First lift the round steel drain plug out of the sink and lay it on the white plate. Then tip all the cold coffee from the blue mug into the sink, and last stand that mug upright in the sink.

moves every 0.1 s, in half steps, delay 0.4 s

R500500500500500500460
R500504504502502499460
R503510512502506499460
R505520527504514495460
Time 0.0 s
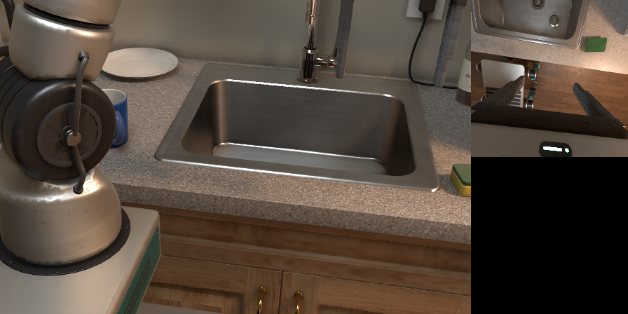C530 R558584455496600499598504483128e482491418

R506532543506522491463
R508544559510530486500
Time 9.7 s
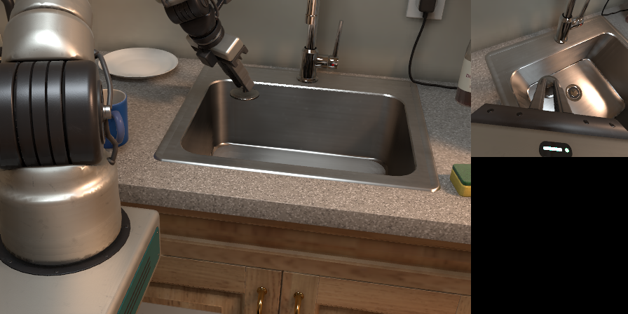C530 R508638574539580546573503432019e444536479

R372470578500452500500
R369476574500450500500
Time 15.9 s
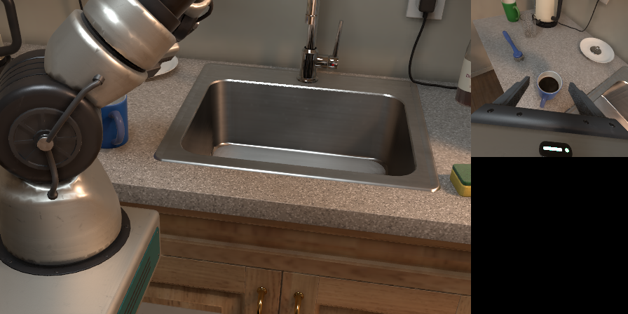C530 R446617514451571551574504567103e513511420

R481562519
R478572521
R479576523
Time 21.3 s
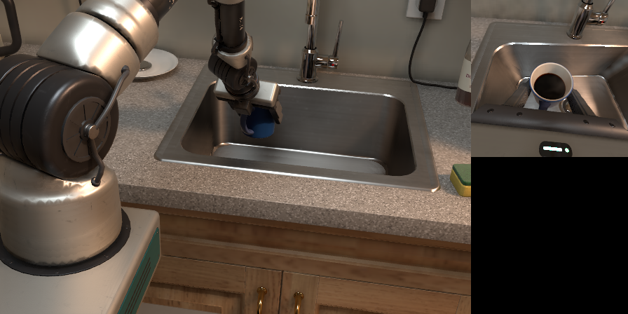C530 R520656566521571568594503467079e494536468

R499498498496504509500
R497496499493508516500
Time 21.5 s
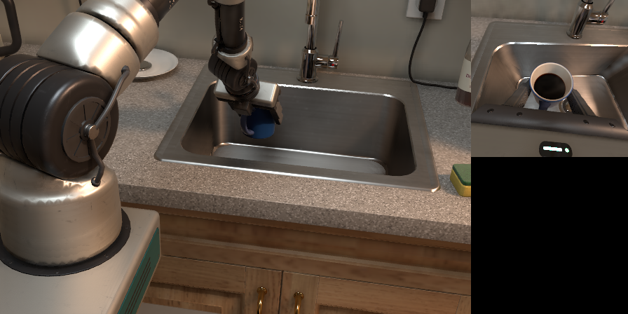C530 R520656566521571568594503467079e494536468

R496496498491512524500
R494496499491518531500
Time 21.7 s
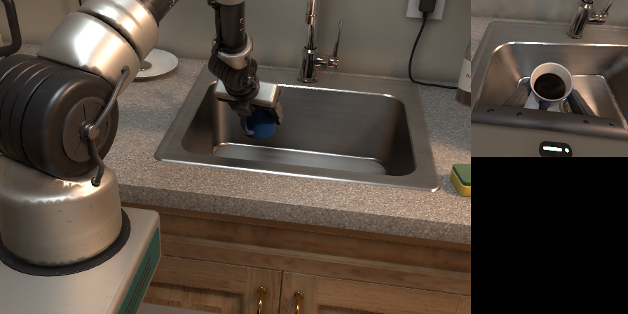C530 R520656566521571568594503467079e494536468

R493498497490522537500
R494496499490524541500
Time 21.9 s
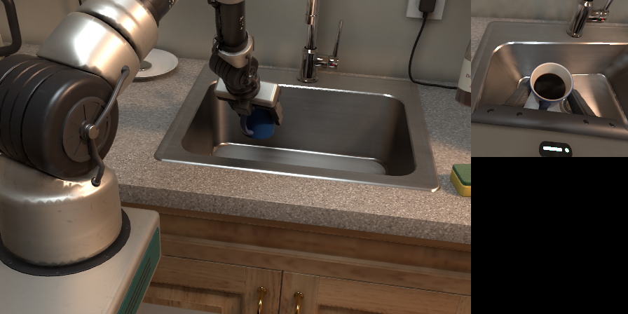C530 R520656565520572566594505466079e494536468

R493496500490526541500
R494494499492528540500
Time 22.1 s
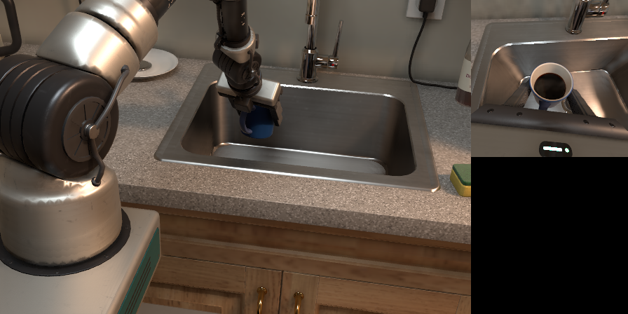C530 R520656565517575564592511462079e493536468

R493496497494530539500
R493494497495530538500
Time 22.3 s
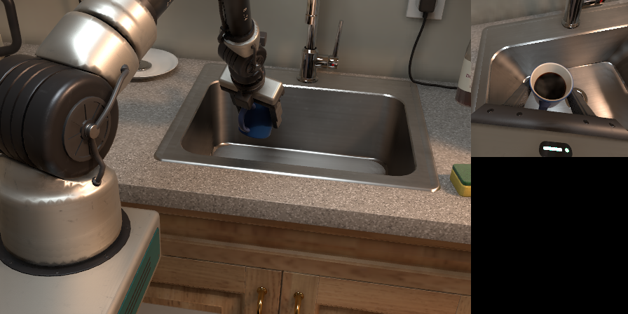C530 R519656565513579561588519456079e493535468

R494494499498530539500
R496492500498532539500
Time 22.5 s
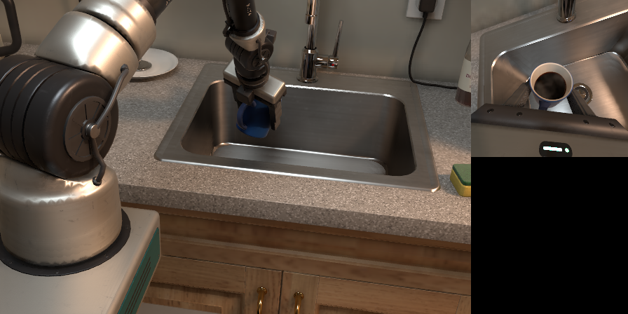C530 R519656565508581558581528449079e492535469

R497494499498532539500
R496492500501532539500
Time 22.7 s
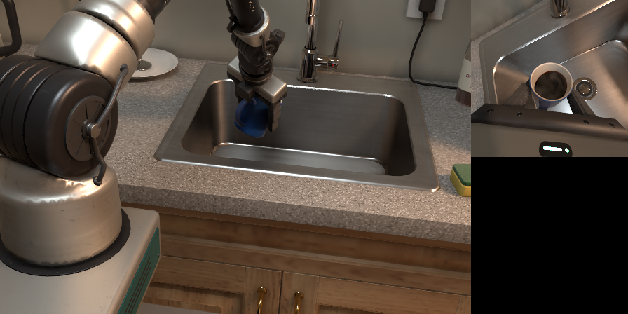C530 R518656565503583556573536442079e491536469

R496494500503532538500
R496492500505530539500
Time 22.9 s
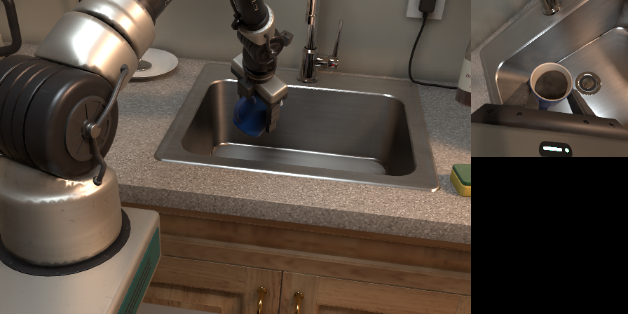C530 R518656565499584555564543436079e492536469

R494490501506530541500
R496490500508528542500
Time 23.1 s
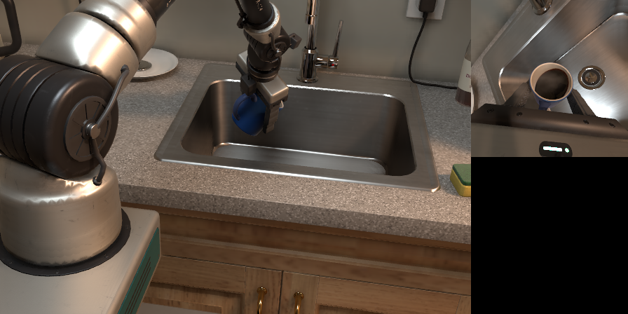C530 R518655565495584555552549430079e492537469

R494490501509528541500
R495488503510526543500
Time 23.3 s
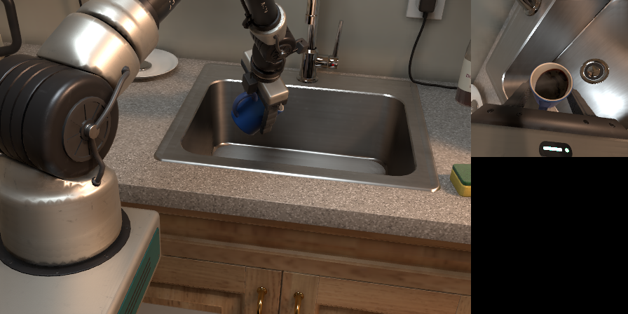C530 R517655565491582556540555426079e494538468

R495488503512524542500
R497486502513520544500
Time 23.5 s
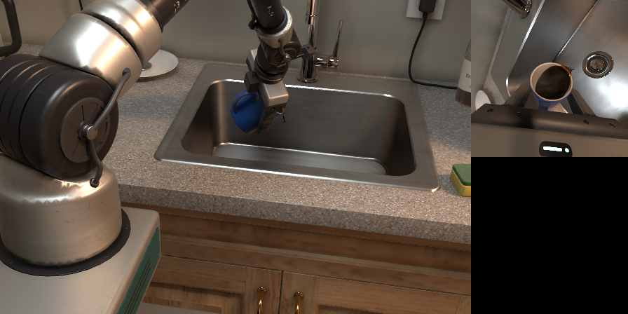C530 R517655565487580559527560425079e497539467

R495486503516518544500
R495486503517516546500
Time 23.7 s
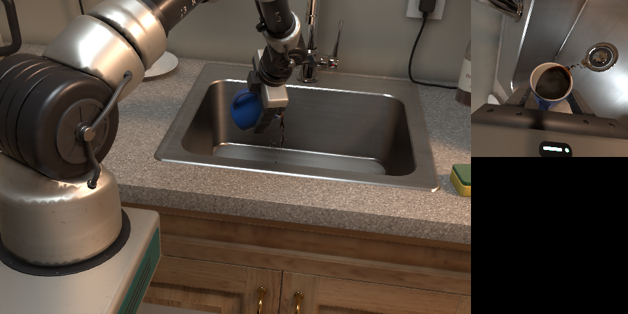C530 R516654566482577562514564424079e501540465

R495486503519516545500
R495484503519514545500
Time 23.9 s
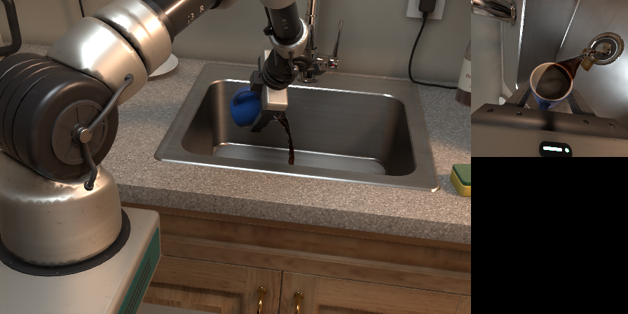C530 R516653566478572565501567426079e505542463

R495484503520512547500
R495482503521510546500
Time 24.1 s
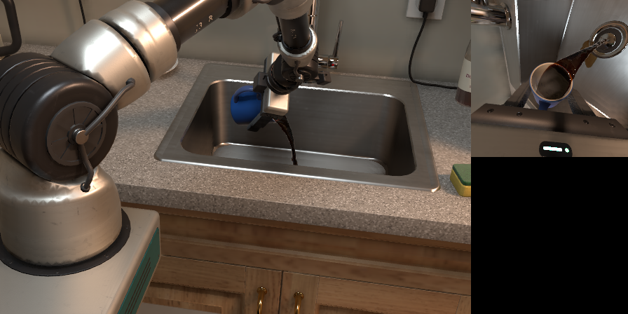C530 R515653566472566570488570429078e510545460

R497484502521508546500
R498484504521506541500
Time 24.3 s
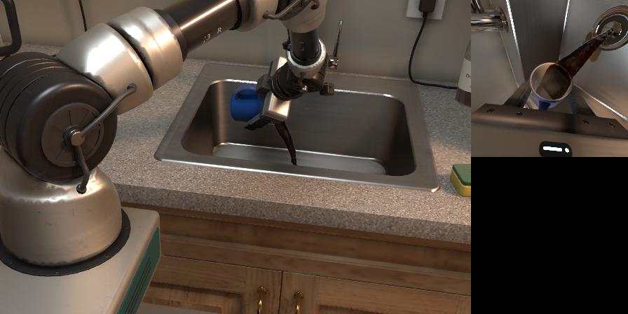C530 R515652566467559574476571433078e515548456

R498486504519504538500
R497488502514502529500
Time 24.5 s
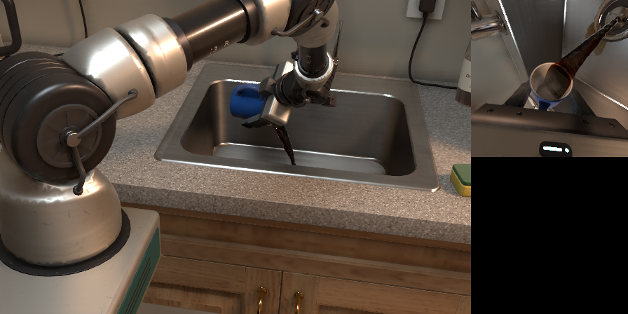C530 R515651567463550578465570438078e519553453

R498492501510502520500
hold
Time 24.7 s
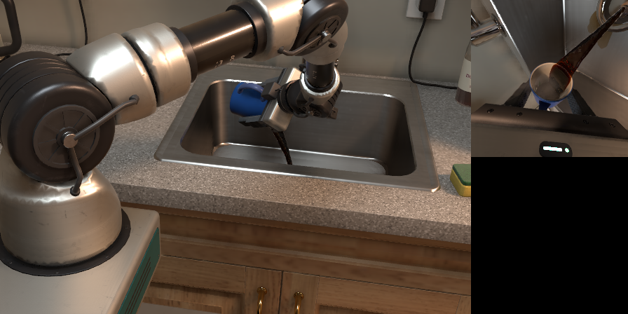C530 R514649567459541582455569443078e523558450

R498498501503500505500
hold
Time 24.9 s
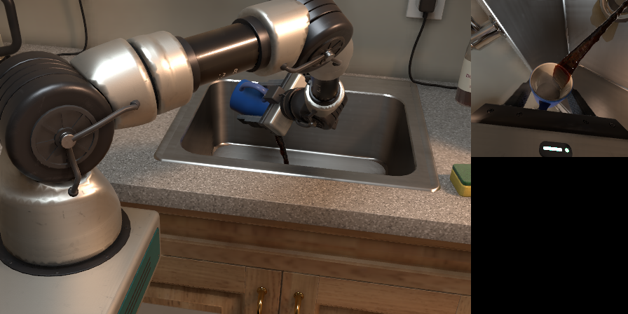C530 R514649567456532584447567447078e525564449

hold
hold
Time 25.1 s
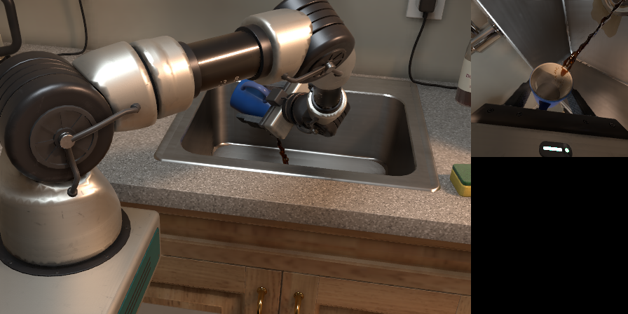C530 R514648567455527585444565449078e526567448

hold
hold
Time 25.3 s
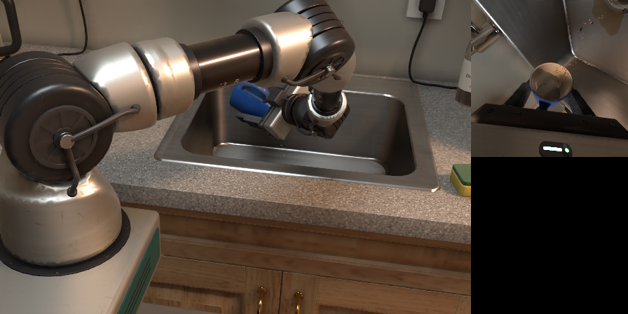C530 R514648568455526585443565450078e526568448

hold
R500498500500498496500
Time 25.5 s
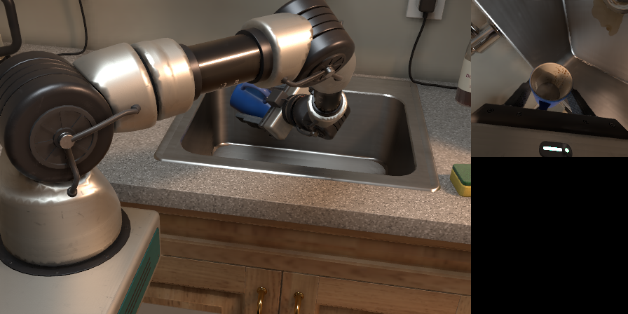C530 R514648568454526585443565449078e526569448

R502500499499496487500
R502502499499490472500
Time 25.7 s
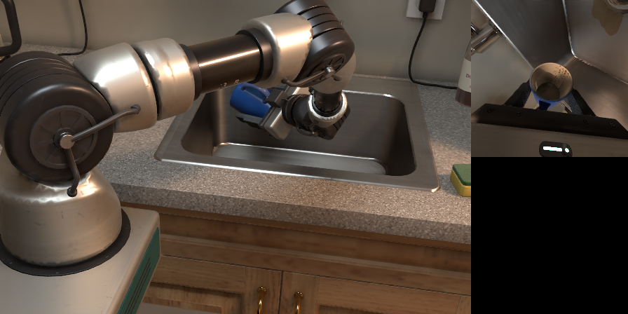C530 R514648568454526585443565449078e526569448

R503506498498486459500
R504508500498480444500
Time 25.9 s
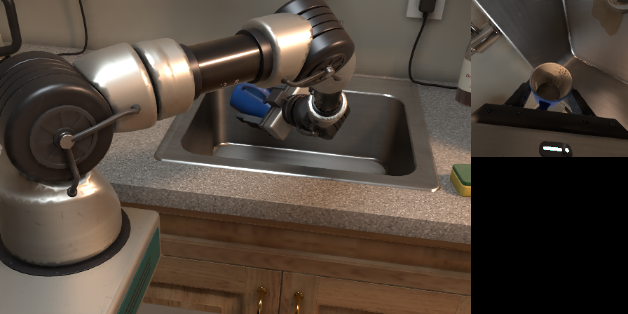C530 R514648568454526585443565449078e526569448

R508512502497478434500
R514516503495476428500
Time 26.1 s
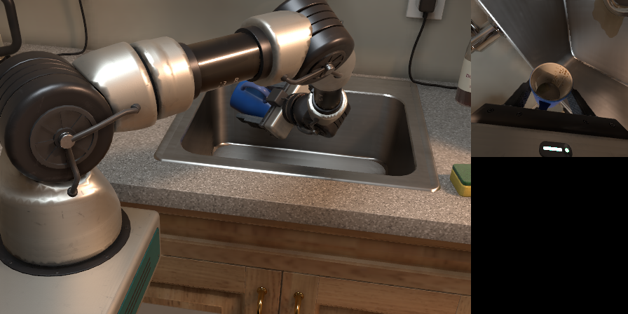C530 R514648567454528584446567448078e526568448

R515520505496474425500
R519522504496474425500
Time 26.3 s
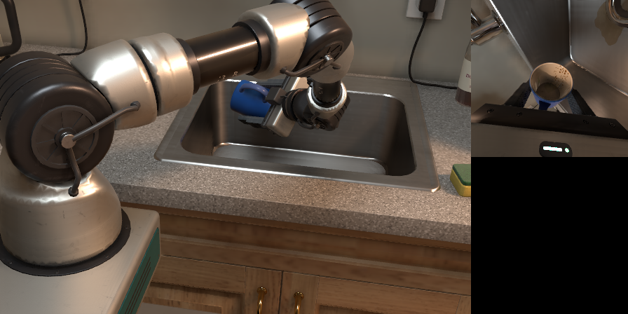C530 R514649567455534582457572446078e525566449

R520526506496474425500
R521526508496474425500
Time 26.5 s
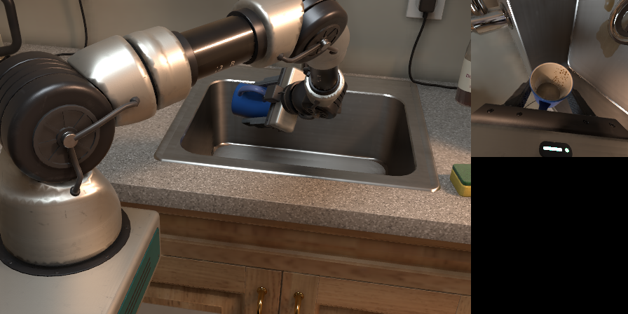C530 R515650568457543579475579443078e523561451

R523528507496474425500
R524526509497474424500
